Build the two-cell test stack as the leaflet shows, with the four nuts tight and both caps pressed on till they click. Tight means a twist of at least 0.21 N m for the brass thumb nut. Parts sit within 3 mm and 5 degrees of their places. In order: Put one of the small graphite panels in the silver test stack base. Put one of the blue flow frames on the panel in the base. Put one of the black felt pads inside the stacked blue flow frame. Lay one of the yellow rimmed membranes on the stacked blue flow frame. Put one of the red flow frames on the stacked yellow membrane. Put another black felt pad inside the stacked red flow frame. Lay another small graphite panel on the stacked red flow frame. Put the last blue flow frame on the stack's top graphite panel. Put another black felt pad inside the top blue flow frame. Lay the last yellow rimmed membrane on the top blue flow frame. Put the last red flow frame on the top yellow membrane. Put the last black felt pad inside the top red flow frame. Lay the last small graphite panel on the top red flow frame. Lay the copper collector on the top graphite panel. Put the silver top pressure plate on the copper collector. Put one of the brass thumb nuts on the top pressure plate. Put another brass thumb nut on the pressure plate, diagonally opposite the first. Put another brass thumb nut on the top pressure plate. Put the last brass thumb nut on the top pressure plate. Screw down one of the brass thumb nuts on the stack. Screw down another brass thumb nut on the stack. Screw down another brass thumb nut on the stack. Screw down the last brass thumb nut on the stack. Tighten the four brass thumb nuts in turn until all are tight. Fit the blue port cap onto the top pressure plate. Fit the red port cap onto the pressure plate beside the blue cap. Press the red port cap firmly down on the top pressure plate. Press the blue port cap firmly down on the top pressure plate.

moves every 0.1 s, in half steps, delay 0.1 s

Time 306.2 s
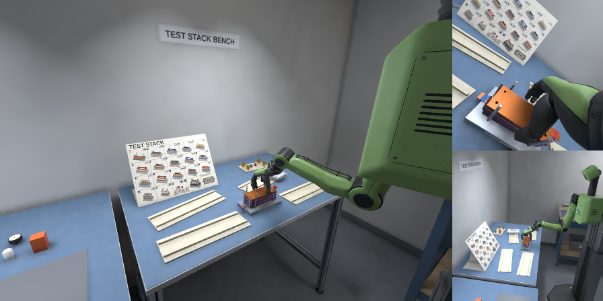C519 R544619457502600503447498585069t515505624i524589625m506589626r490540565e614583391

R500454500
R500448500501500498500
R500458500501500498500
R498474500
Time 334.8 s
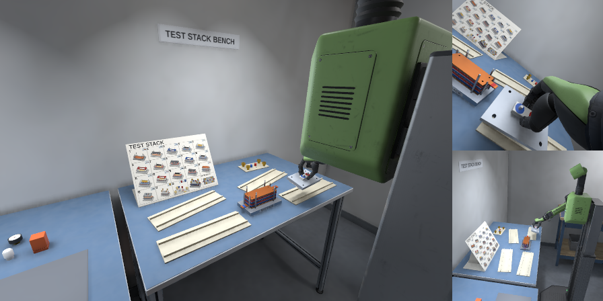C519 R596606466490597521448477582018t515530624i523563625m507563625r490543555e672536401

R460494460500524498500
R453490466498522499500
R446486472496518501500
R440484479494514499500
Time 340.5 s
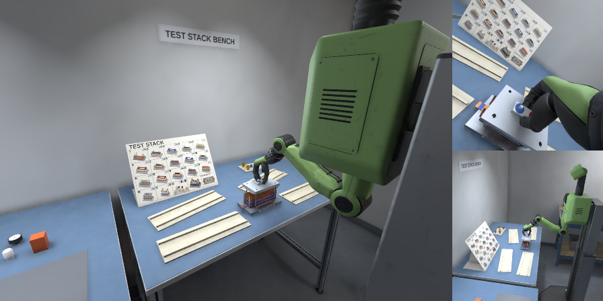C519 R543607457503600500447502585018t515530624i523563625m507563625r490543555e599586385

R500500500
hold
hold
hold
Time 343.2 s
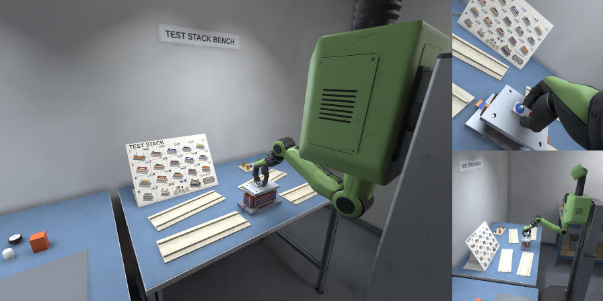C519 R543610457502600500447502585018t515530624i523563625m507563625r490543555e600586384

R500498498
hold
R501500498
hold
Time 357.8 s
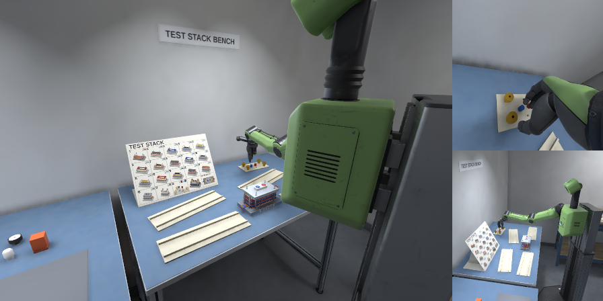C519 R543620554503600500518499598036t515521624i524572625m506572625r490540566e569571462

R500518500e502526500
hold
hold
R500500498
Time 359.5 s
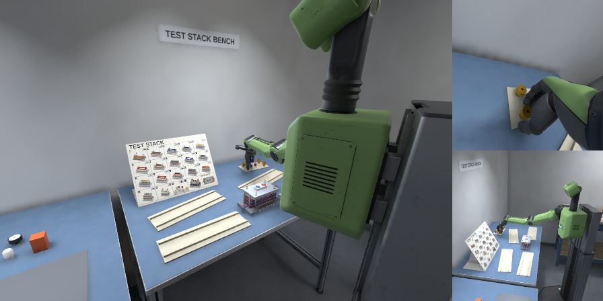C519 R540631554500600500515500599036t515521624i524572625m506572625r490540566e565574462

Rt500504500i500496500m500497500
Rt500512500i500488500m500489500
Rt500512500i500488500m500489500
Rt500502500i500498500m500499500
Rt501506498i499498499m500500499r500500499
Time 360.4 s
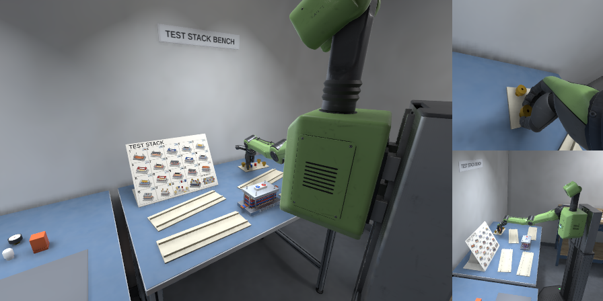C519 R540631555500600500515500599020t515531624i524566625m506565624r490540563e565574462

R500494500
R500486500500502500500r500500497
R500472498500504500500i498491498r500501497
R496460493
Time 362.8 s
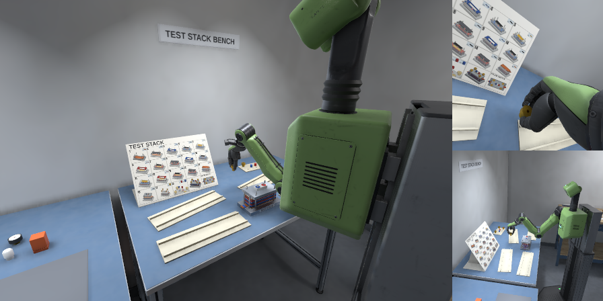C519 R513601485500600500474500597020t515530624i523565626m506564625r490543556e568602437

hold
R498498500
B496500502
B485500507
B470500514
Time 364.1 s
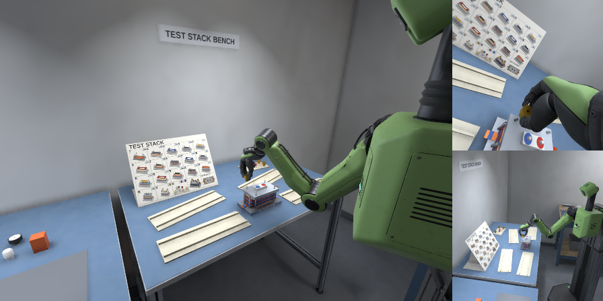C519 R528601455500600500463500593020t515530624i523565626m506564625r490543556e588602415

hold
hold
hold
hold
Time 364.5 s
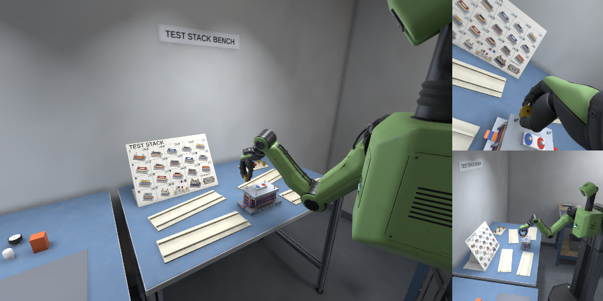C519 R527601456500600500463500593020t515530624i523565626m506564625r490543556e587602415

hold
hold
R500506500
R502514500
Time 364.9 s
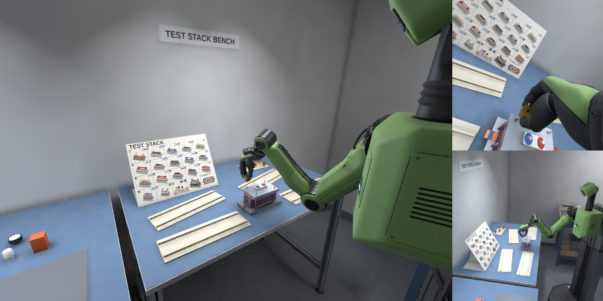C519 R527602456500600500463500593020t515530624i523565626m506564625r490543556e588602415

R502522501502498500500
R502524501
R500520502
R500514500500500502500
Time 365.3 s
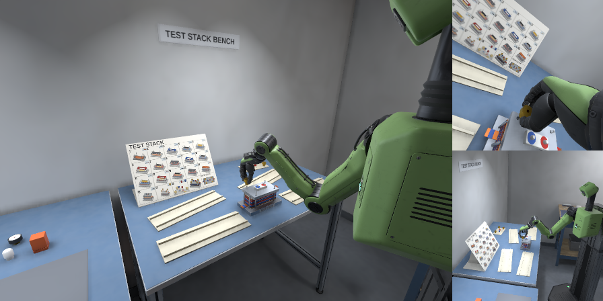C519 R527606456500600500462500592020t515530624i523565626m506564625r490543556e590604414

hold
hold
hold
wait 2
R500498500
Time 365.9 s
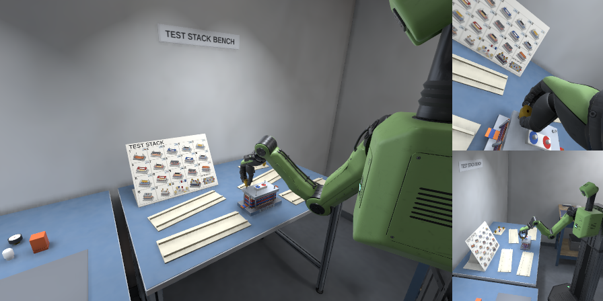C519 R527607456500600501462499592020t515530624i523565626m506564625r490543556e591605413

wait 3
R502500500
hold
R502502500
R502504500
R500506500
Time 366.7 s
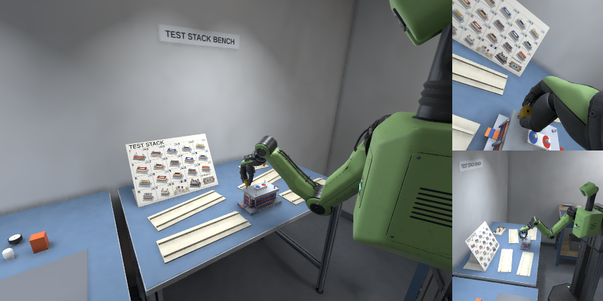C519 R527608456500600501462499592020t515530624i523565626m506564625r490543556e592605413

R500506500
R500508500
R500510500
R500508500500498498500
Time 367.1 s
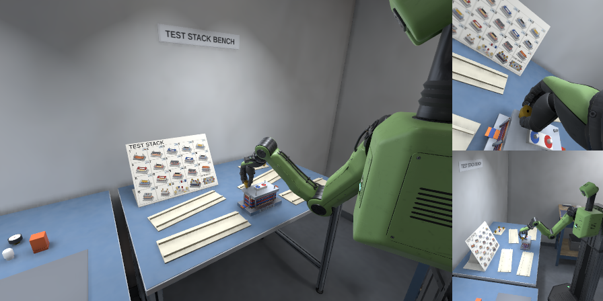C519 R527610456500600501462499592020t515530624i523564626m506564625r490543556e593605412

R500506500
R500502500
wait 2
Rt500508498i500496499m499497499
R502502501t500501500i500500501m500499500
Rt500498500i500502500m500502500
Rt500497500i499503500m501503500
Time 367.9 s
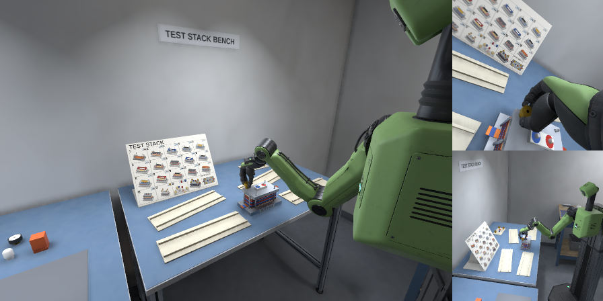C519 R527610456501600501461500592021t516528625i524565626m506564625r490543556e593605412

Rt500496500i500504499m500504500
Rt500493500i500507500m500507500r500499502
R498498499i500506500r500499505
Rr500499505
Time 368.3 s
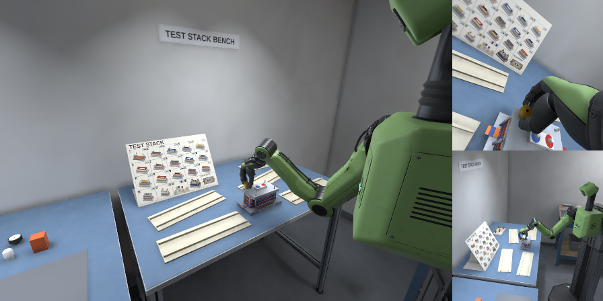C519 R528611457501600501461500592033t515523625i524571626m506570625r490542557e593605412

Rr500499506
Rr500499505
R500492500r500499504
R500480500500502500500
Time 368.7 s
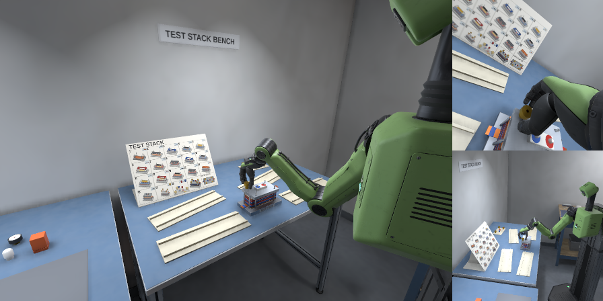C519 R527610456501600500461500592038t515520624i523573626m506572625r490541564e593605412

R500466500r500500501
R500456498500504500500r500500501
R500462500
R500482500
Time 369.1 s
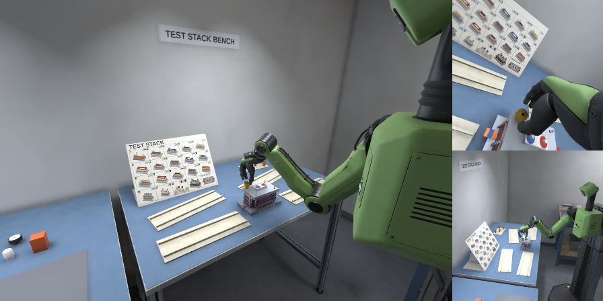C519 R527603456500600500463500593038t515520624i523573626m506572625r490541566e589603415

hold
hold
B500500499
B500500493
B500500482
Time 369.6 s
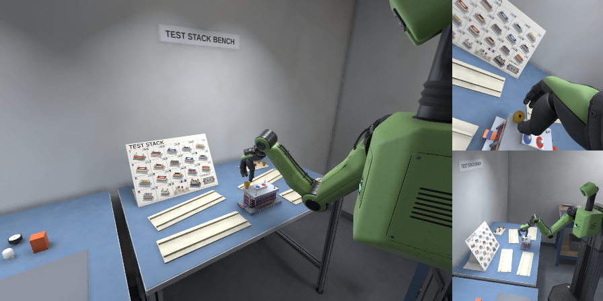C519 R528602457501600500463500593038t515520624i523573626m506572625r490540566e589602416

B500500469
R502500501 B500500458
B500500447
R502500500 B500500439
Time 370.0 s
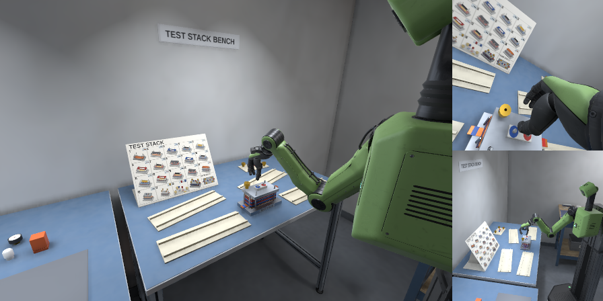C519 R542602463501600500473500596038t515520624i523573626m506572625r490540566e600602416

B500500432
B500500427
B500500424
B500500423
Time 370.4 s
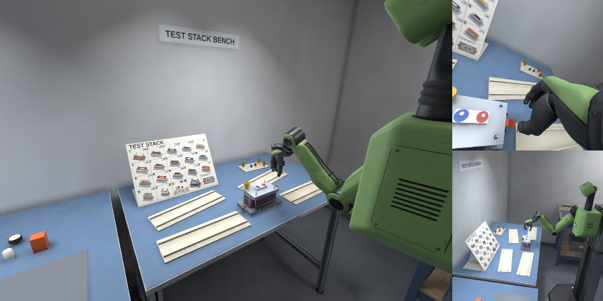C519 R572602472501600500494500600038t515520624i523573626m506572625r490540566e620602413

B500500424
B500500428
B500500434
B500500442
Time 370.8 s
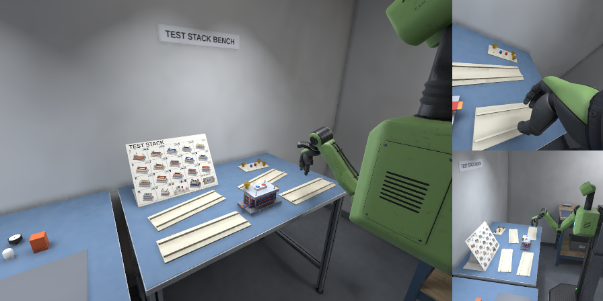C519 R606602474501600500516500599038t515520624i523573626m506572625r490540566e639602407

B500500451
B500500461
B500500473
R498498500 B500500486
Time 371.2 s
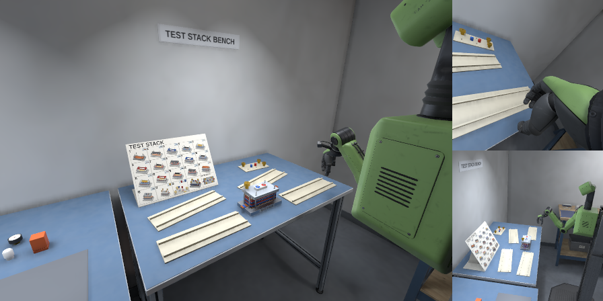C519 R627602471501600500529500596038t515520624i523573626m506572625r490540566e649602401

B504500496
R498500500 B515500500
B531500501
B544500501
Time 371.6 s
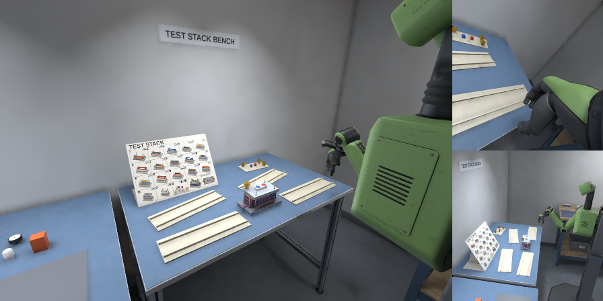C519 R628601474501600501531499595038t515520624i523573626m506572625r490540566e648602407

B553500500
B556500500
B554500500
B545500500
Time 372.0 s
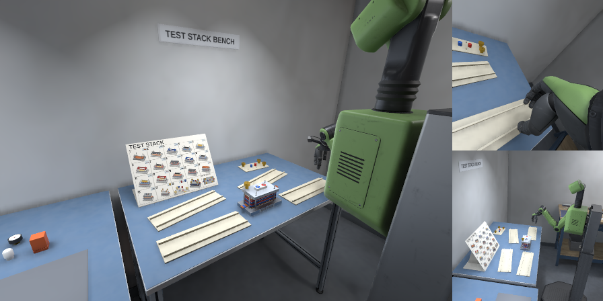C519 R620602497501600500531500595038t515520624i523573626m506572625r490540566e640602429

B533500500
B518500500
B505500504
B499500515
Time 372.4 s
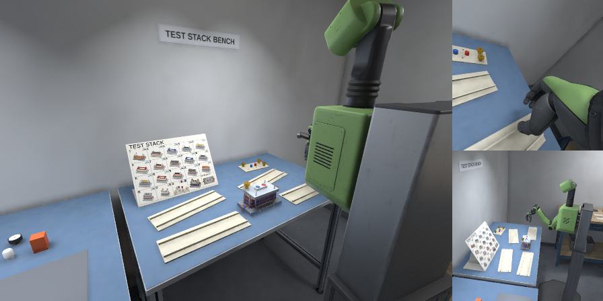C519 R615602509501600499531500595038t515520624i523573626m506572625r490540566e637602438

B499500531
R497500503 B500500546
R495502505500500500500 B500500557
R496500501 B500500566
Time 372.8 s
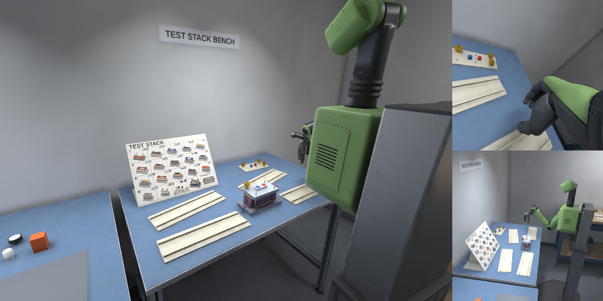C519 R600602510501600500521500598038t515520624i523573626m506572625r490540566e626602443

B500500571
B500500573
R498500500 B500500571
B500500566
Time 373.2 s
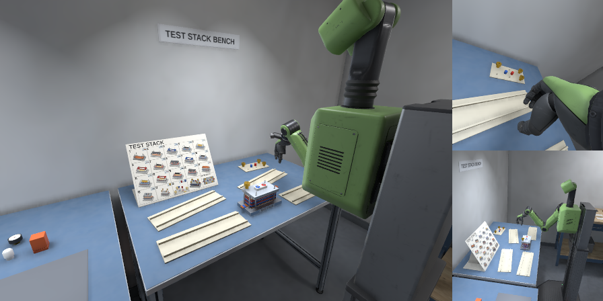C519 R568601510500600500499500600038t515520624i523573626m506572625r490540566e607602450

B500500557
B500500546
R502500500 B500500532
B500500517
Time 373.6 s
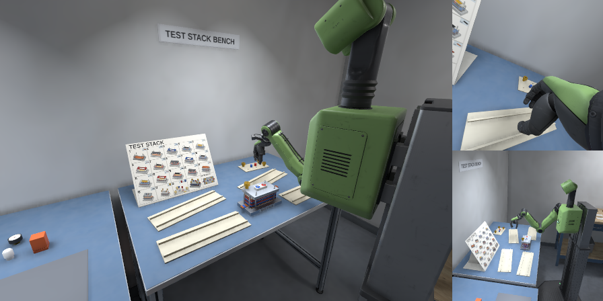C519 R544601505500600500483500599038t515520624i523573626m506572625r490540566e594602452

R502500500
R502500500
hold
hold
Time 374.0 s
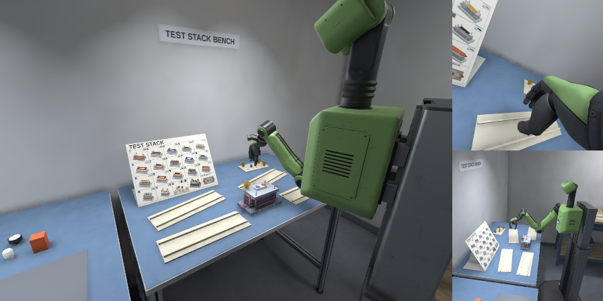C519 R542602504500600500482500598038t515520624i523573626m506572625r490540566e594602452

hold
R504506518500502498500t500501500i500499500
R507512537499506496500
R513520565501510494500
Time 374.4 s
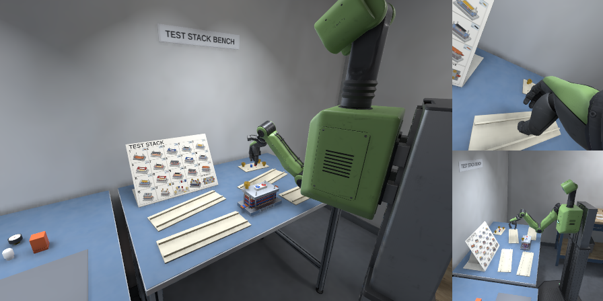C519 R543603508502600500484500599037t515521624i523573626m506572625r490540566e594601454

R520526586501514494500
R526530594501516494500
R531530595501516494500
R535530595501516496500
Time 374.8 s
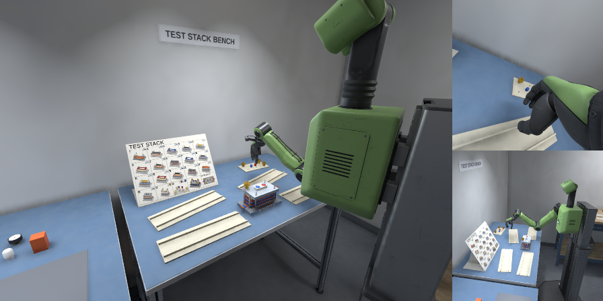C519 R548609527507600499495502600036t515521624i523573626m506572625r490540566e595596461

R535528595501514498500
R539528594502514500500
R544528592502514500500
R550528591502516501500
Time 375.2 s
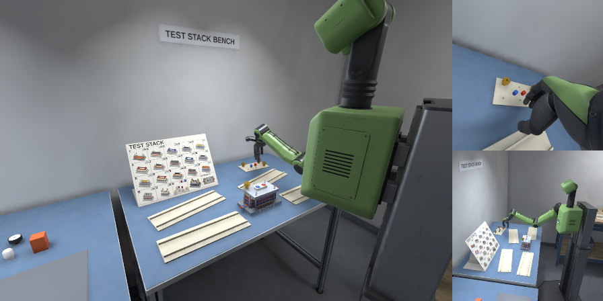C519 R556616548508600498506502600036t515521624i523573626m506572625r490540566e594588468

R551526587503516503500
R557526583505514505500
R557524575505512505500
R548516554505510505500
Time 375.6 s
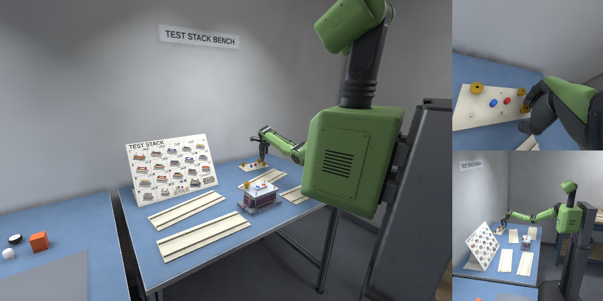C519 R567622565505600498516501599036t515521624i523573626m506572625r490540566e593578475

R533508535505508505500
R516504517
hold
hold
